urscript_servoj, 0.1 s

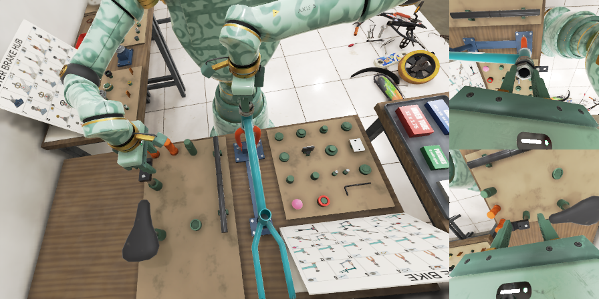R joints 64 46 -48 100 123 -140 5, 494 -288 273, 0 0 -100, 100 1 0, 54. L joints 110 14 -99 110 128 -96 18, 381 2 321, 0 0 -100, -97 25 0, 31. Torso joints 322. Base. Camera 746 -36 787, -44 -7 -90, 10 99 -13
servoj([1.1127, 0.8085, -0.8374, 1.7502, 2.1506, -2.4386, 0.0957]) # right
rq_move(130) # right
servoj([1.9242, 0.2403, -1.7360, 1.9126, 2.2418, -1.6742, 0.3214]) # left
rq_move(183) # left
set_torso([0.322])
set_base([0.000, 0.000, 0.0000])

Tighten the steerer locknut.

servoj([1.1125, 0.8092, -0.8376, 1.7515, 2.1508, -2.4384, 0.0963]) # right
servoj([1.8446, 0.2478, -1.6570, 1.9152, 2.2342, -1.7816, -0.0949]) # left
rq_move(255) # left
